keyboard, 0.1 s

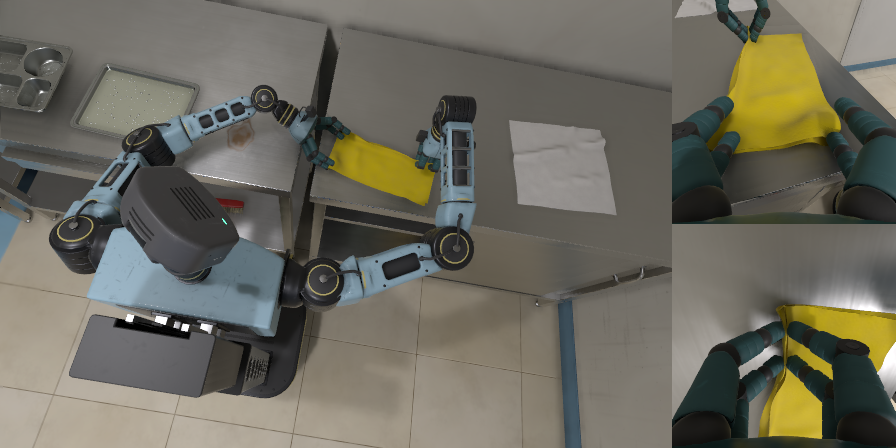R 329 898 525, 0 100 -1, -18 -1 -98, 0, tips 19 -6 130, 19 10 130, -19 9 131, -19 -7 131. L 81 894 551, 85 37 -37, -40 2 -92, 88, tips 19 52 131, 19 -52 131, -19 -52 131, -19 51 131. Camera 1822, 9 93 35, 100 -9 0

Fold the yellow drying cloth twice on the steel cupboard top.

L> a1 r4
